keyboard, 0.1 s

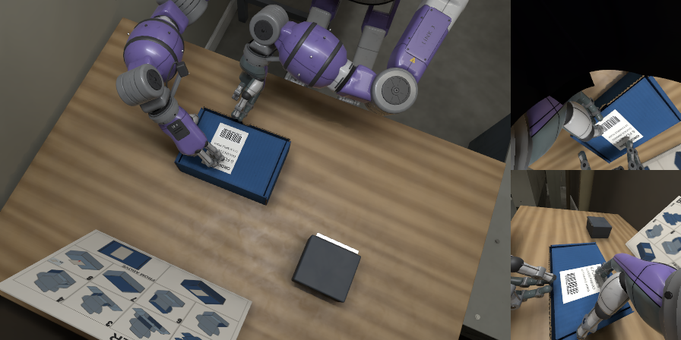R -123 889 350, 22 94 25, 48 12 -87, 96, tips 15 -12 123, 24 105 125, 6 105 125, -10 40 66. L -49 884 411, -50 35 -79, -12 -93 -34, 7, tips 15 -36 124, 23 -57 125, 5 -58 124, -10 -42 57. Base. Camera 1792, -1 96 29, 100 1 0

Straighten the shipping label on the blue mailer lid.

R> x1 L> w2 ring 0 1 2
